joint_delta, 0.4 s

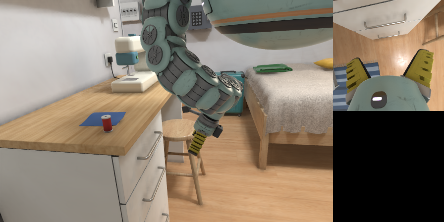R joints 117 -5 25 28 76 -31 -98, 214 -154 631, 47 0 -88, 0 -100 0, 87. Torso joints 513. Camera 129 534 1002, 24 -91 -33, -97 -23 -7

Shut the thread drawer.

done
